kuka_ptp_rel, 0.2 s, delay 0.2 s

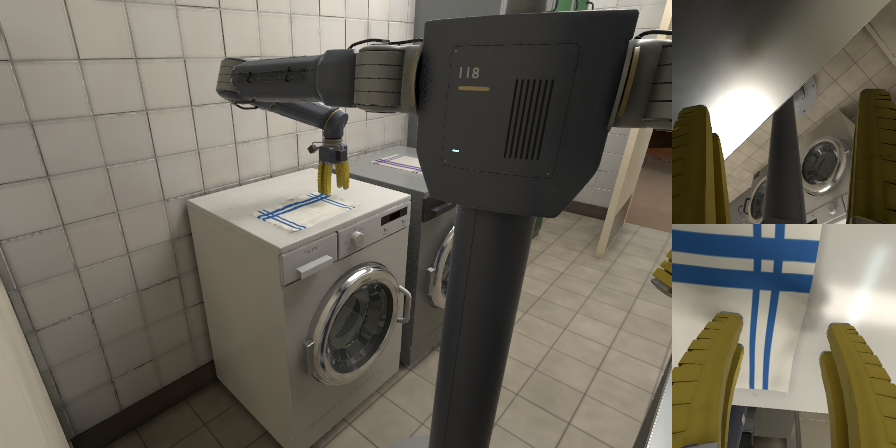R joints 96 93 107 110 -59 -81 -79, -311 -575 889, 1 1 -100, -98 21 -1, 70. L joints 99 51 -78 122 -121 128 -118, 465 249 1171, 0 0 -100, 56 -83 0, 110. Camera 789 111 1319, -78 -48 -40, -52 85 -1

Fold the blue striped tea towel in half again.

R: PTP_REL {A1 0.78, A2 0.60, A3 0.38, A4 -0.70, A5 -0.24, A6 1.41, A7 -0.56}
R: GRIP(36.0)
